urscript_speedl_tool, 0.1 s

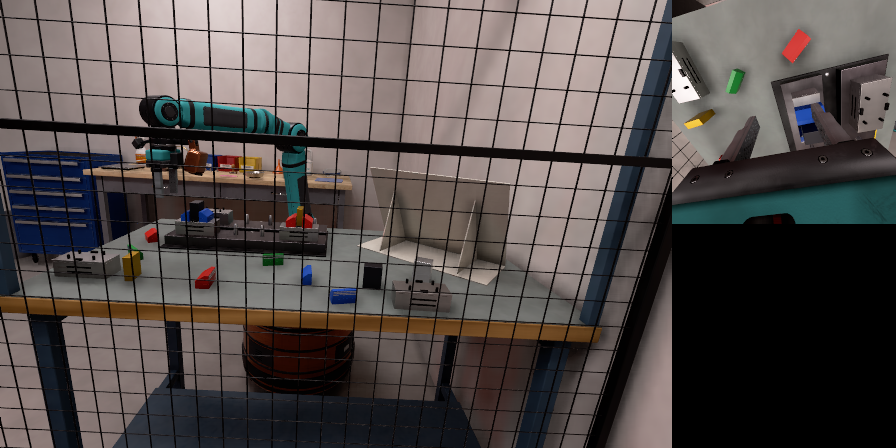R -488 177 952, 0 100 1, 0 -1 100, 73. Base. Camera 346, 1 25 97, 100 -6 0

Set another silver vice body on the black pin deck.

speedl(in_tool([0.090, -0.211, 0.039, 0.00, 0.00, 0.00]), a=5)
rq_move(86)
set_base([0.000, 0.000, 0.00])
